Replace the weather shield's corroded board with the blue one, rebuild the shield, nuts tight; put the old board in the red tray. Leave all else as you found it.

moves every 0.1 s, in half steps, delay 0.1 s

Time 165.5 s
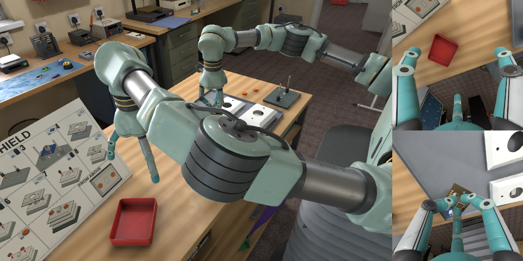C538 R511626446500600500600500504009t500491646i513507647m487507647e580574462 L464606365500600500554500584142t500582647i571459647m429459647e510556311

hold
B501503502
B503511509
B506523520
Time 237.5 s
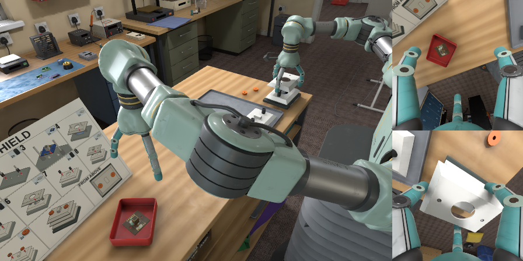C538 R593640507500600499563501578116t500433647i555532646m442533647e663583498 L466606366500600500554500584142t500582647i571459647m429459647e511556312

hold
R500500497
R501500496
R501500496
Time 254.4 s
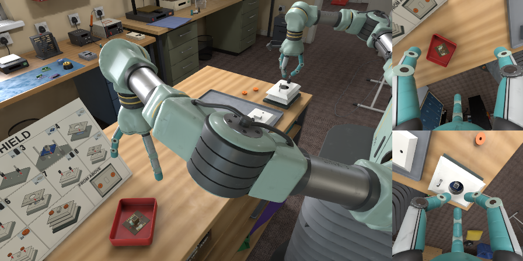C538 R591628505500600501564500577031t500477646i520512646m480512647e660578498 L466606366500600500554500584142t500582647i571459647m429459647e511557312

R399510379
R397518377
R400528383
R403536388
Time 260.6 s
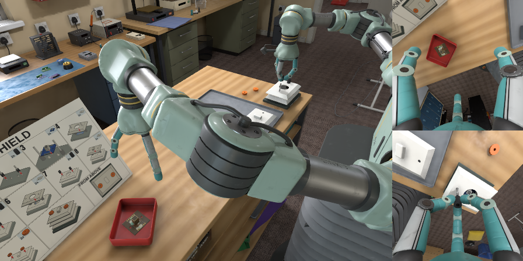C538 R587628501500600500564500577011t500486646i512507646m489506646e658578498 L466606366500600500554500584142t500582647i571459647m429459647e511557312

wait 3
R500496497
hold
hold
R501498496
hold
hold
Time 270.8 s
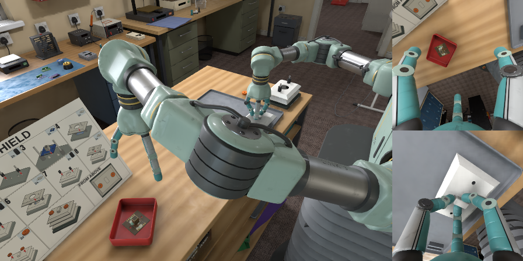C538 R556653468500600500576500435016t500485647i516508647m486508647e622598494 L466606366500600500554500584142t500582647i571459647m429459647e511556312

Rt500503498i493496497m509496497
Rt500505497i487492494m514493494
Rt500507496i486491493m515492493
Rt500506497i488495495m511495495
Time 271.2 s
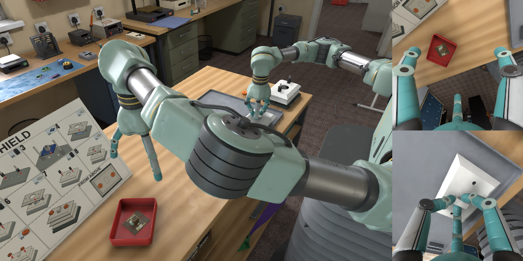C538 R556653468500600500576500435013t500487646i515507647m488506646e622598494 L466606366500600500554500584142t500582647i571459647m429459647e511556312

Rm511496495
R504486498
R504466498
R512438508
R524416521
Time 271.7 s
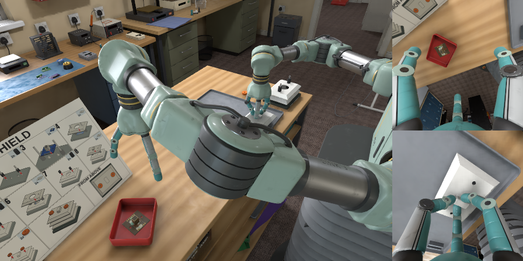C538 R556650468500600500576500435013t500487646i515507647m488506647e622595494 L466606366500600500554500584142t500582647i571459647m429459647e511556312

R541404538i488495494m512496494
R552402550t500507496i486494493m514496493
R562410563t500508496i485494492m515495493
R567422573t500508496i484493491m516494492
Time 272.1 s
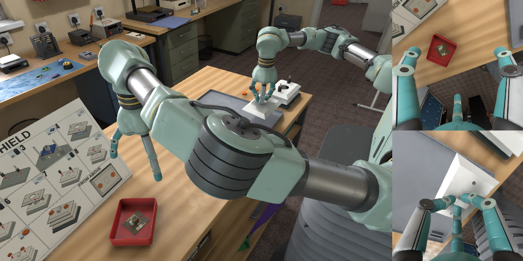C538 R562636474500600500576500435013t500487646i515507647m488506647e629587496 L466606366500600500554500584142t500582647i571459647m429459647e511556312

R573442581
R576462586501498498500
R581480590i484494492
R581492593
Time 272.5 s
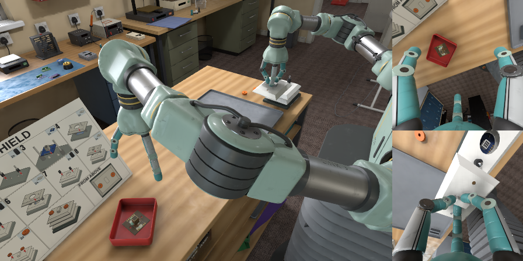C538 R575624490500600500577500436012t500488645i515507647m488506647e646580498 L466606366500600500554500584142t500582647i571459647m429459647e511556312

R579500589
R573504581
R560504562
R543504542
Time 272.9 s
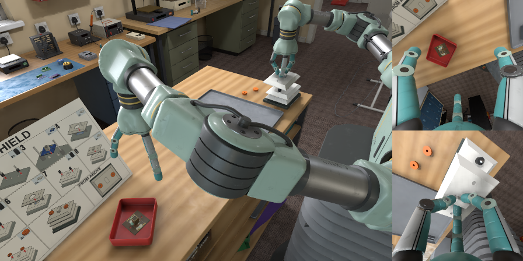C538 R587625504500600500577500436012t500488645i515507647m488506647e656580498 L466606366500600500554500584142t500582647i571459647m429459647e511556312

R525502524
hold
hold
Rm516495491
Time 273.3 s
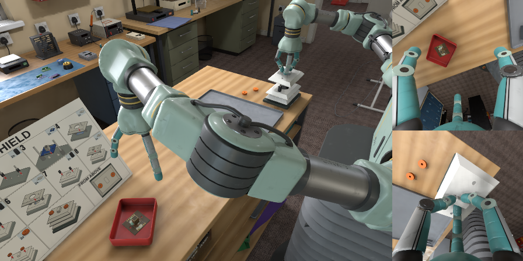C538 R593626511500600500577500436012t500488645i515507647m488506647e661581498 L466606366500600500554500584142t500582647i571459647m429459647e511557312

hold
hold
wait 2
R500496494
hold
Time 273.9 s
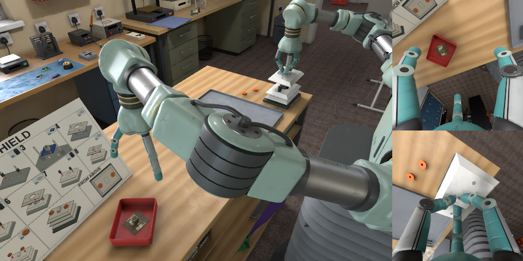C538 R593626511500600500577500436012t500488645i515507647m488506647e661581498 L466606366500600500554500584142t500582647i571459647m429459647e511556312

hold
hold
R501510496
R500524494i483495491m516496492
R498530496
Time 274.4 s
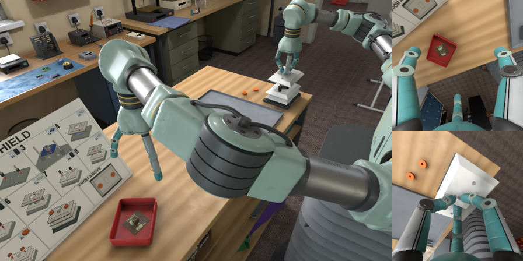C538 R593627510500600500577500436012t500488645i515507647m488506647e661582498 L466606366500600500554500584142t500582647i571459647m429459647e511556312

R497524497499500502500
R497512497
hold
hold
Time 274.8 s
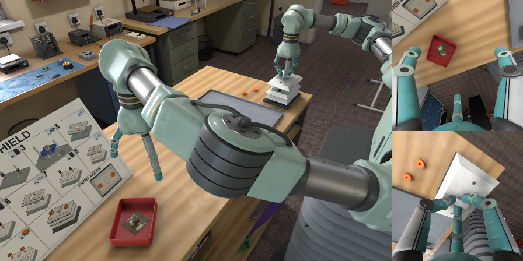C538 R592631510500600500577500436012t500488645i514508647m488507647e661584498 L466606366500600500554500584142t500582647i571459647m429459647e511557312

R501498496
Rt500506497
R504498495
R505498497
R507500498
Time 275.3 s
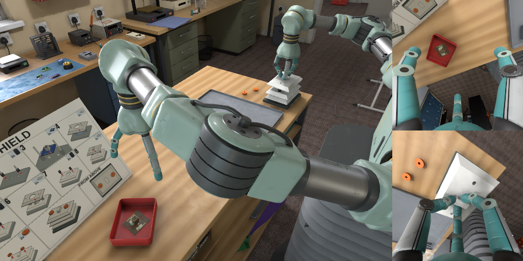C538 R592631510500600499577500436012t500488645i514508647m488506647e662584498 L466606366500600500554500584142t500582647i571459647m429459647e511556312

R504500501
hold
R500500503
hold
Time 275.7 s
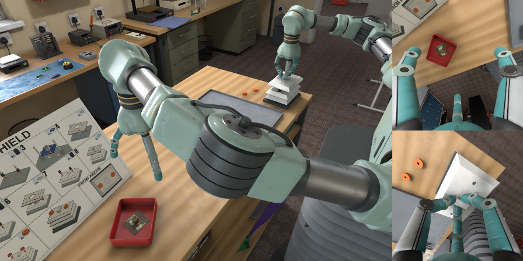C538 R593631510500600499577500436012t500488645i514508646m488507647e662584498 L466606366500600500554500584142t500582647i571459647m429459647e511556312

R500500500
R500500497
R500500494
R501500493
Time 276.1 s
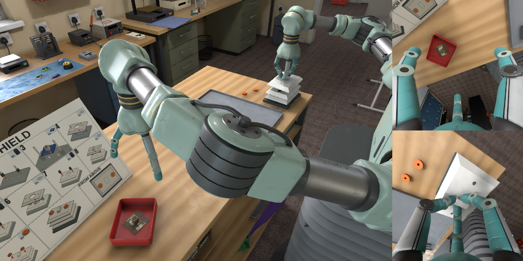C538 R593632510500600499577500436012t500488645i514508646m488507647e662584498 L466606366500600500554500584142t500582647i571459647m429459647e511557312

hold
R503498497
hold
hold
R503504497
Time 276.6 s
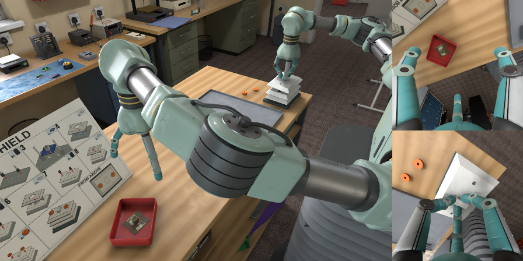C538 R592632510500600500577500436012t500488645i514508646m488506647e662584499 L466606366500600500554500584142t500582647i571459647m429459647e511556312

R503510497
R503514497t500505498m517497492
R501510498
hold
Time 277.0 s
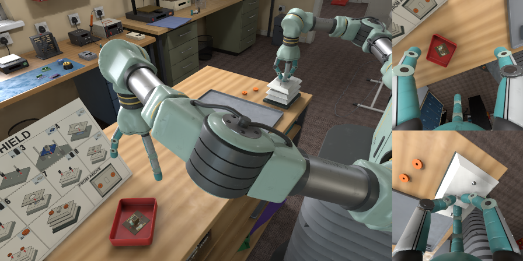C538 R592635510500600499577500436012t500488645i514508646m488507647e662586499 L466606366500600500554500584142t500582647i571459647m429459647e511556312

hold
hold
hold
R501498496500498500500t500504498i487496493m512497494
R501496496t500501499i495499498m504499498
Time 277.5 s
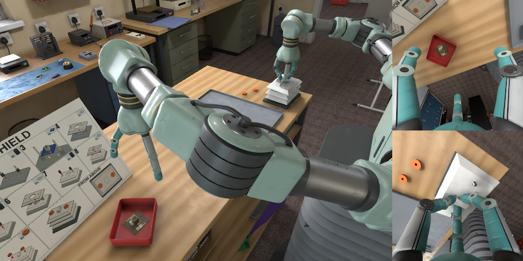C538 R592635510500600499577500436012t500488646i514508646m488507647e662586499 L466606366500600500554500584142t500582647i571459647m429459647e511556312

Rt500499500i501500500m499500500
R500490497t500498500i502501500m498501500
R497472500500496500500t500497500i502502500m498502500
R492454506500486500500t500496500i503502500m497503500
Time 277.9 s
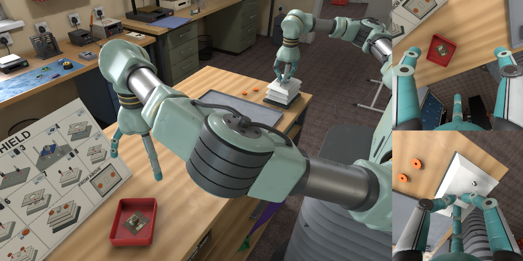C538 R592635510500600499578500437017t500486646i517508647m486507647e662585499 L466606366500600500554500584142t500582647i571459647m429459647e511556312

R471454525502454501500t500488501i509506500m490507500
R447470544503420500500t500489501i507504500
R429492558503394500500
R424510564501388498500
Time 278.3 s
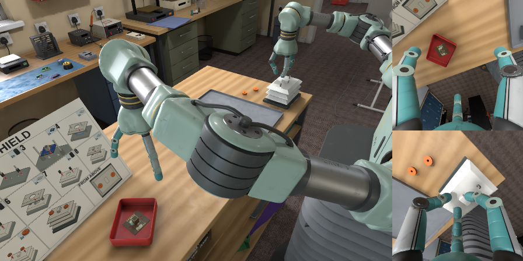C538 R586628515500600499593500464036t500474647i524513647m478513647e652580498 L466606366500600500554500584142t500582647i571459647m429459647e511557312

R428538562500390500500t500498500i500501500
R435564557502398501500t500499500
R445582545502416501500
R457584532502436501500
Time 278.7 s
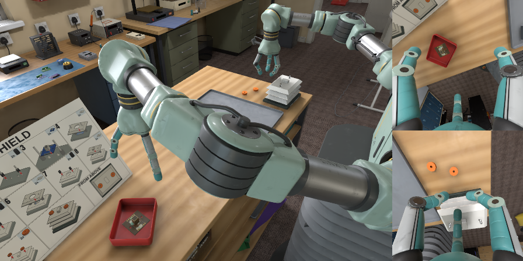C538 R575634525501600499598500521040t500472647i524514647m476514647e639580497 L466606366500600500554500584142t500582647i571459647m429459647e511556312

R472566518502458501500
R484544510502474501500
R495518503
R500506500502496501500
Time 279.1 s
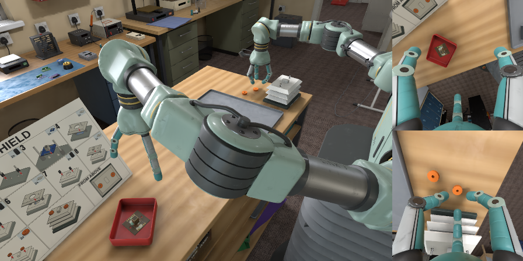C538 R568647530501600499586500552040t500472647i524514647m476514647e630586496 L466606366500600500554500584142t500582647i571459647m429459647e511556312

R503498497
hold
hold
R500514497
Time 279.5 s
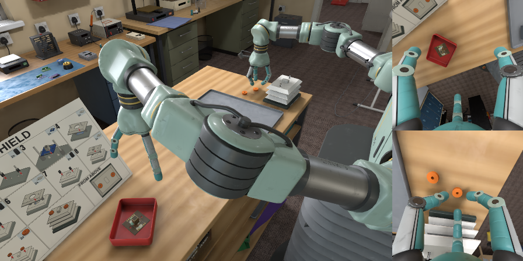C538 R568648530500600500585500553040t500472647i524514647m476514647e630586496 L466606366500600500554500584142t500582647i571459647m429459647e511556312

R498532496
R500542494
R500534494
R501524496
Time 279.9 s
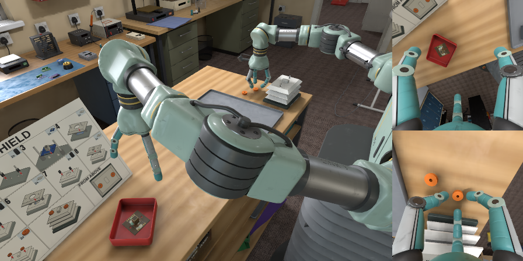C538 R568652530500600500585500552040t500472647i524514647m476514647e630589496 L466606366500600500554500584142t500582647i571459647m429459647e511556312

R501516496
R503510497
R503506497
R501502498
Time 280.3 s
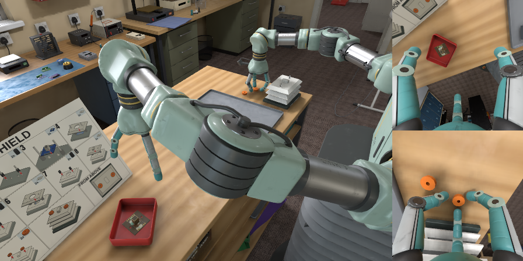C538 R567657530500600500585500552040t500472647i524514647m476514647e630591497 L466606366500600500554500584142t500582647i571459647m429459647e511556312

R501502498
hold
R503498497
hold
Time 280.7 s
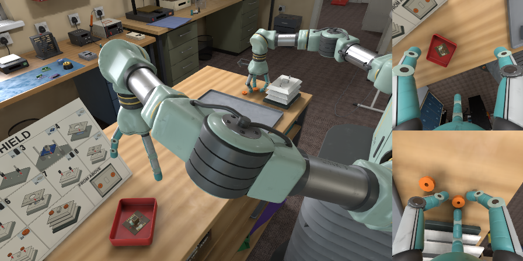C538 R567658530500600500585500552040t500472647i524514647m476514647e630592497 L466606366500600500554500584142t500582647i571459647m429459647e511556312

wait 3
Rt500505500i496498500m504498500
Ri495497500m505497500
Rt500505500
Rt500505500i495497500m505497500
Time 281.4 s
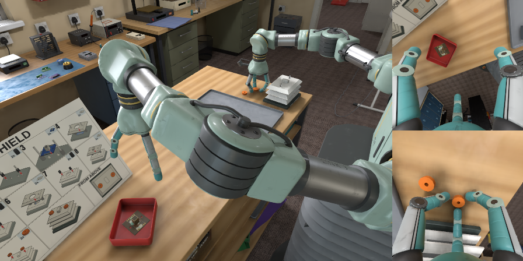C538 R567658530500600500585500552032t500476647i521512647m479512647e630592497 L466606366500600500554500584142t500582647i571459647m429459647e511556312

Rt500505500i495497500m505497500
Rt500505500i495497500m505497500
Rt500505500i495497500m505497500
Rt500502499i497498498m503498498
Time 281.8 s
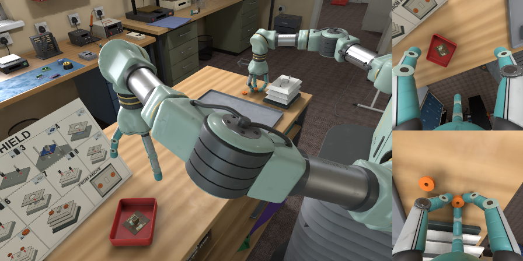C538 R567657530500600500585500552022t500481647i516510647m483510647e630592497 L466606366500600500554500584142t500582647i571459647m429459647e511556312

Rt500505497i493496496m507496496
Rt500508496i489493494m511494494
Rt500509496i488493494m512494494
hold
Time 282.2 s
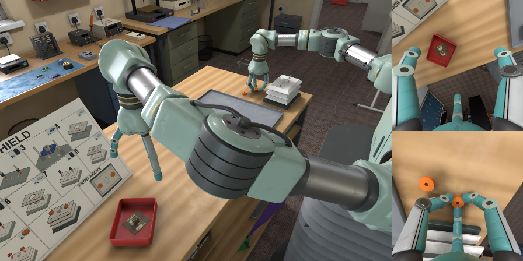C538 R567658530500600500585500552020t500482646i516509647m484509647e630592497 L466606366500600500554500584142t500582647i571459647m429459647e511556312

R501494496
R501476496
R503452497500498500500
R511426496500490500500
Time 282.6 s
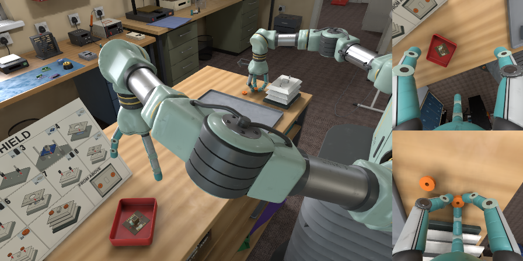C538 R567656530500600500585500553020t500482646i516509647m485509646e630590497 L466606366500600500554500584142t500582647i571459647m429459647e511556312

R522410493500478500500
R539396486500462500500
R552392479500448500500
R570402471500430500500
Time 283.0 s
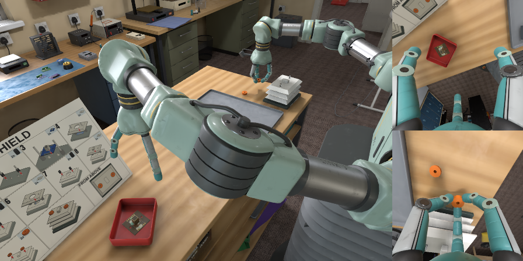C538 R570643529500600500578500562020t500482646i516509647m485509646e634583497 L466606366500600500554500584142t500582647i571459647m429459647e511556312

R585422465500414500500
R598452463498400499500
R602476461498396499500
R597494464498400499500
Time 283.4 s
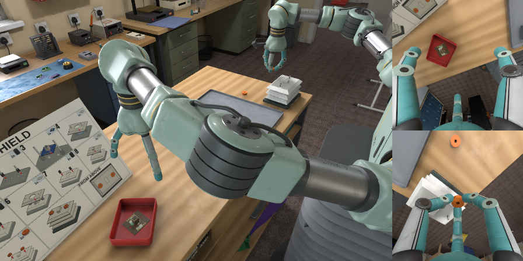C538 R584628524499600501540500592020t500482646i516509647m485509646e650575497 L466606366500600500554500584142t500582647i571459647m429459647e511556312

R584502469498412499500
R562504477498434499500
R540504484498458499500
R519502490500480500500
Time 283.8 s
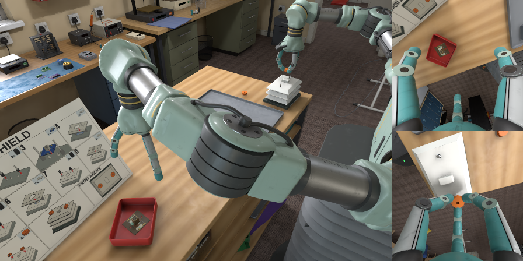C538 R600628519499600500486500599020t500482646i516509647m485509646e667576497 L466606366500600500554500584142t500582647i571459647m429459647e511557312

hold
hold
hold
R501504498500484497500
